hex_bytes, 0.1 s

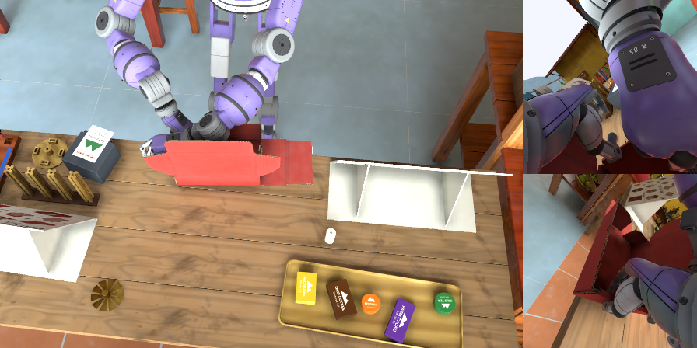R -265 1321 825, -27 93 -25, 92 18 -34, 8, tips 14 34 124, 16 68 124, 6 47 63, -10 43 56. L -316 1272 750, -38 91 -14, 92 38 -2, 27, tips 16 -18 107, 16 -76 107, 6 -44 74, -10 -40 66. Base. Camera 2142, -1 88 48, 100 2 0

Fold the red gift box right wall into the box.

80680B8098357F17F1FFC7B370085A7F388D82680080D80D800800800800800800800800800A9F800800800800800800800800800800800800800800800
